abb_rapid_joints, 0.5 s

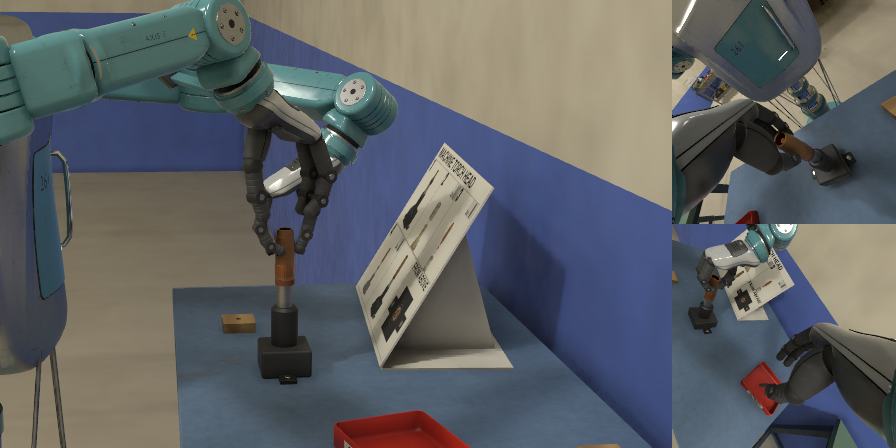R joints 129 80 -107 128 90 -64 22, 423 -287 295, 1 0 -100, 89 46 0, 40, tips 15 19 124, 24 74 125, 6 74 125. L joints 93 -4 -90 46 121 -105 -115, 454 -7 183, 0 0 -100, 98 19 0, 20, tips 17 -29 124, 25 -68 126, 5 -60 123. Torso joints 327. Base. Camera 302 -1497 545, 14 97 -22, 99 -14 2
T_ROB_R: MoveAbsJ [128.8,80.0,-106.8,127.6,89.9,-63.9,22.2], vmax, fine, tool0;
T_ROB_R: g_MoveTo 40.4;
T_ROB_R: Set_thumb [15.2,18.8,124.1];
T_ROB_R: Set_index [23.6,74.1,125.5];
T_ROB_R: Set_middle [6.4,74.3,125.4];
T_ROB_L: MoveAbsJ [93.3,-3.9,-90.4,45.7,120.9,-105.4,-115.3], vmax, fine, tool0;
T_ROB_L: g_MoveTo 19.9;
T_ROB_L: Set_thumb [17.3,-29.3,124.2];
T_ROB_L: Set_index [24.6,-68.3,125.8];
T_ROB_L: Set_middle [5.2,-60.1,123.2];
Set_torso [326.7];
Set_base [0.0,0.0,0.0];

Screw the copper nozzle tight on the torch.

T_ROB_R: MoveAbsJ [129.1,79.8,-106.6,127.6,90.2,-64.3,22.4], vmax, fine, tool0;
T_ROB_R: g_MoveTo 40.3;
T_ROB_R: Set_thumb [15.3,18.9,124.1];
T_ROB_R: Set_index [23.7,74.3,125.2];
T_ROB_R: Set_middle [6.4,74.4,125.3];
T_ROB_L: MoveAbsJ [100.2,17.1,-84.6,73.5,127.5,-88.0,-74.1], vmax, fine, tool0;
T_ROB_L: g_MoveTo 53.2;
T_ROB_L: Set_thumb [15.2,-10.2,124.3];
T_ROB_L: Set_index [23.6,-85.6,125.8];
T_ROB_L: Set_middle [6.2,-82.5,125.5];
Set_torso [324.9];
Set_base [0.0,-0.1,0.0];
